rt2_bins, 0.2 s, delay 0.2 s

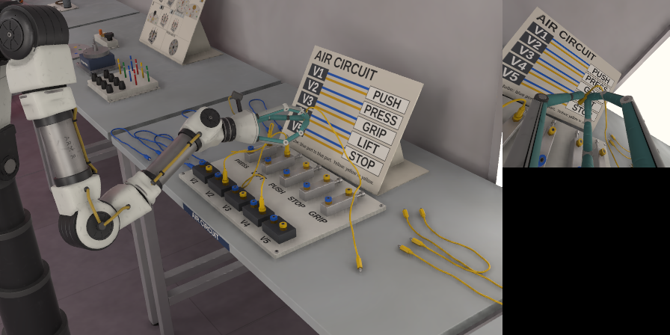R 529 -549 181, 77 -63 -13, -62 -78 11, 4, tips 0 -11 198, 5 6 197, -3 6 197. Base. Camera -916 -1140 902, 78 41 -48, 43 -90 -7

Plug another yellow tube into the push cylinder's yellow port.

0 128 128 106 128 128 129 235 128 123 131 135 132 132 122 132 132 128 128 128
